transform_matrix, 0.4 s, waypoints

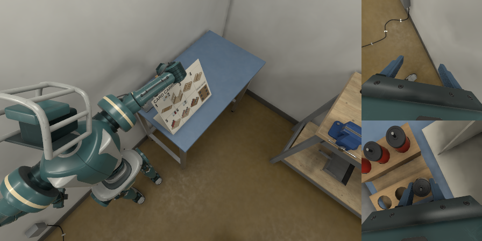R 169 -681 903, -8 -32 -94, -97 26 0, 39. L 225 383 667, 26 22 -94, 76 -65 5, 90. Base. Camera -418 -126 1975, 29 -31 -90, -75 -66 -2
right matrix: -0.244 -0.966 -0.084 0.169 -0.912 0.258 -0.318 -0.681 0.329 -0.001 -0.944 0.903; gripper: 0.039
left matrix: 0.600 0.757 0.257 0.225 0.725 -0.651 0.224 0.383 0.337 0.052 -0.940 0.667; gripper: 0.090
base: 0.000 0.000 0.000

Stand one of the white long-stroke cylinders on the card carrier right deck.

right matrix: -0.243 -0.966 -0.084 0.169 -0.912 0.257 -0.319 -0.680 0.330 -0.001 -0.944 0.904; gripper: 0.054
left matrix: 0.604 0.754 0.257 0.225 0.727 -0.654 0.210 0.383 0.327 0.060 -0.943 0.667
base: -0.001 0.000 0.000
